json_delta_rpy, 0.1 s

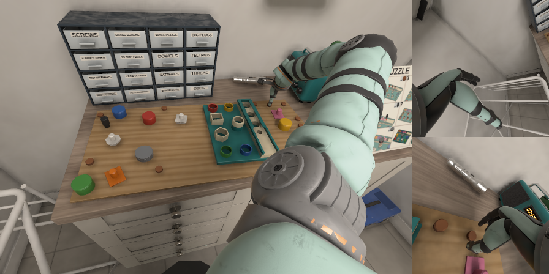R 273 -806 36, 0 0 -100, 29 -96 0, 26, tips 13 13 105, 13 67 106, 5 36 63. L 481 201 369, 0 0 -100, -100 0 0, 81, tips 13 10 103, 18 -89 104, 3 -90 105. Base. Head -52 42. Camera 94 -68 491, 39 -58 -72, -78 -62 7

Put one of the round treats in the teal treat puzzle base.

{"right": {"position": {"x": 0.0, "y": -0.1, "z": -0.5}, "grip": 0.26, "thumb": {"thumb_x": -0.1, "thumb_y": -1.1, "thumb_z": 0.0}}}
